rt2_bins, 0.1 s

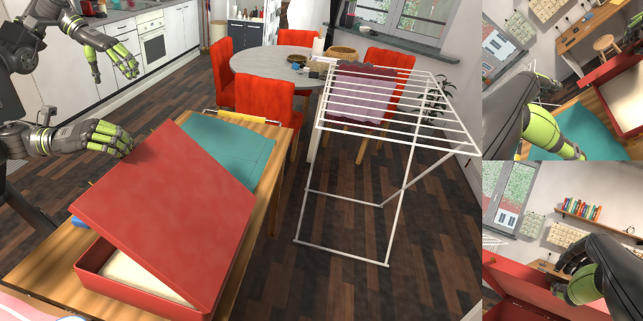R 565 3 345, 70 42 -59, 64 0 76, 19, tips 15 30 124, 21 64 125, 4 65 125, -12 65 122, -28 66 109. L 418 191 428, 25 -1 -97, -97 0 -25, 96, tips 15 12 123, 21 -106 124, 4 -106 125, -13 -107 122, -28 -104 102. Base. Camera 978 -460 724, -22 78 -59, 96 29 3

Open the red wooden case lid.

0 134 128 134 128 128 128 211 128 128 128 128 128 128 128 128 128 128 128 128 128 128 128 128 128 128 128 128 128 0 128 128 128 128 128 128 128 128 128 128 128 128 128 128 128 128 128 128
